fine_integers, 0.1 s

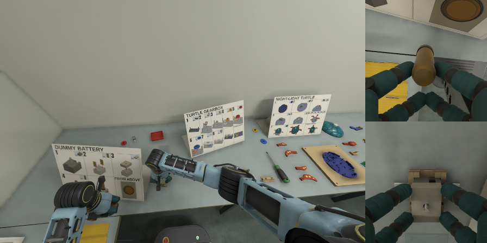R 383 87 46, 0 0 -100, -3 100 0, 29, tips 19 -22 131, 19 23 131, -19 23 131, -19 -23 131. L 250 290 127, 0 0 -100, 10 -99 0, 16, tips 19 14 131, 19 -18 131, -19 -6 127, -19 5 128. Base. Camera 133 -5 741, 70 -6 -72, -8 -100 0
38298,8733,4604,-411,31376,-26,2909,1857,-2223,13063,1857,2306,13107,-1857,2277,13098,-1857,-2264,13094,25032,28950,12661,31359,1588,60,1619,1903,1399,13054,1857,-1840,13099,-1857,-623,12745,-1857,548,12763,0,0,0

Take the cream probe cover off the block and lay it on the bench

38290,8727,4668,-411,31376,-27,1272,1857,-1080,12708,1857,386,12423,-1857,448,12417,-1857,-442,12415,25035,28949,12671,31360,1589,64,131,1906,285,12641,1757,152,12300,-1857,253,12337,-1857,-325,12352,19,-3,-2
